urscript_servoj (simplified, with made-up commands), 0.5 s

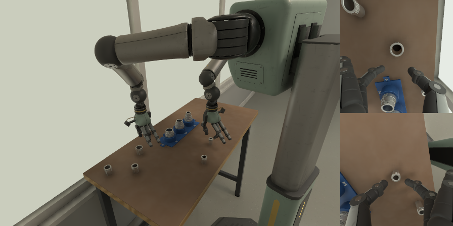R joints 73 7 -116 110 -69 -24 13, 297 -2 66, -2 0 -100, -100 0 2, 38, tips 0 -29 145, 23 103 129, 0 27 146, -23 103 129. L joints 86 43 -122 93 -57 -4 -41, 503 291 84, -2 0 -100, 100 0 -2, 51, tips 0 35 145, 23 -100 131, 0 -34 146, -23 -103 129. Torso joints 933. Base. Camera -272 716 645, 71 -55 -44, -63 -77 -5
right: servoj([1.2798, 0.1202, -2.0209, 1.9207, -1.2036, -0.4177, 0.2188])
right: rq_move(179)
right: set_thumb([0.000, -0.029, 0.145])
right: set_index([0.023, 0.103, 0.129])
right: set_middle([0.000, 0.027, 0.146])
right: set_ring([-0.023, 0.103, 0.129])
left: servoj([1.5088, 0.7555, -2.1207, 1.6207, -0.9933, -0.0660, -0.7099])
left: rq_move(151)
left: set_thumb([0.000, 0.035, 0.145])
left: set_index([0.023, -0.100, 0.131])
left: set_middle([0.000, -0.034, 0.146])
left: set_ring([-0.023, -0.103, 0.129])
set_torso([0.933])
set_base([0.000, 0.000, 0.0000])

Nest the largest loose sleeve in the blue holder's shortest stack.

right: servoj([1.2798, 0.1215, -2.0214, 1.9211, -1.2030, -0.4178, 0.2177])
right: set_middle([0.000, 0.027, 0.147])
right: set_ring([-0.023, 0.104, 0.129])
left: servoj([1.4805, 0.8137, -2.1427, 1.5735, -0.9471, -0.0589, -0.8075])
left: rq_move(150)
left: set_thumb([0.000, 0.036, 0.145])
left: set_index([0.023, -0.103, 0.129])
left: set_ring([-0.023, -0.103, 0.130])
